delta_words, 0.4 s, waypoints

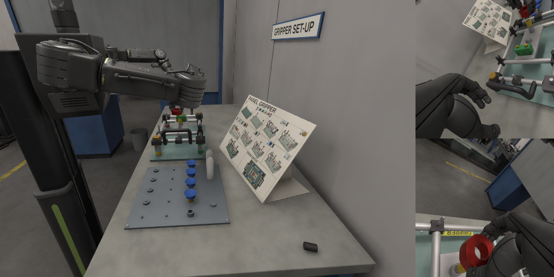R -153 288 938, -1 100 -1, -79 0 62, 44, tips 13 10 104, 20 68 105, 4 66 105, -9 36 47, -18 35 43. L -225 243 1293, 0 100 0, -85 0 52, 32, tips 12 -17 104, 20 -61 106, 5 -62 105, -8 -34 55, -18 -33 50. Base. Camera 477, 0 43 90, 100 1 0

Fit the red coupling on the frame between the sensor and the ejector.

R right 2 down 40 away 58 tipaway 1 ccw 6 tipright 1 close 14t502525495i499487498m500488497r500500500l501499501 L right 0 tipaway 0 B500500500
